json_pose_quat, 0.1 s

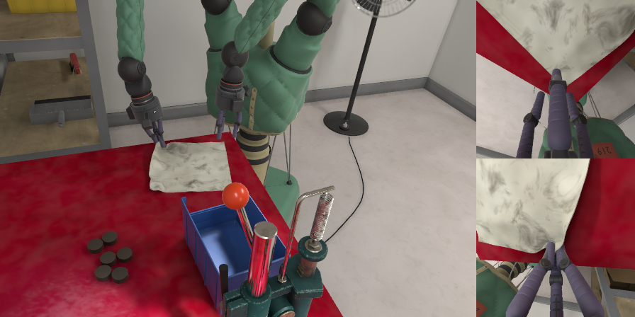R 521 -114 742, -3 30 -95, 93 -35 -14, 4. L 418 58 787, 10 -2 -99, 31 -95 5, 46. Camera 1326 480 1442, -74 -30 -60, -42 90 7
{"right": {"position": [0.521, -0.114, 0.742], "rotation": [0.135, -0.819, -0.553, -0.074], "gripper": 0.004}, "left": {"position": [0.418, 0.058, 0.787], "rotation": [0.018, 0.986, 0.158, 0.049], "gripper": 0.046}}

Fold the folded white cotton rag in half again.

{"right": {"gripper": 0.002}, "left": {"position": [0.413, 0.051, 0.772], "rotation": [0.017, 0.985, 0.165, 0.049]}}
